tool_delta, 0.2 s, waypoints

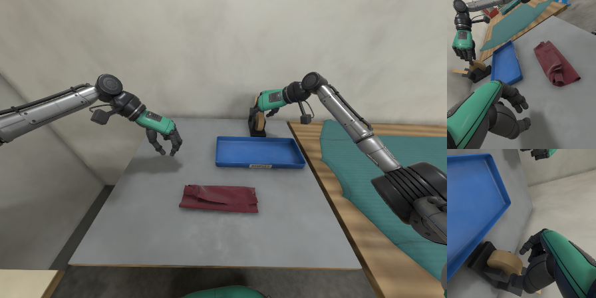R 168 325 550, 0 82 58, -100 -1 2, 25, tips 15 19 125, 15 75 125, 6 44 75, -10 40 66, -21 39 59. L -175 349 348, 1 100 -9, -99 0 -12, 14, tips 15 -32 124, 23 -61 125, 6 -62 125, -10 -40 66, -22 -39 59. Base. Camera 431, 2 69 72, 100 -3 0

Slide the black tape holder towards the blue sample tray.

R501500516500500500498t500501500i500499500m500500499r500500499l500500499 L501500500500500500501t500500500i500499500m500499500r500500500l501500500 B500500500
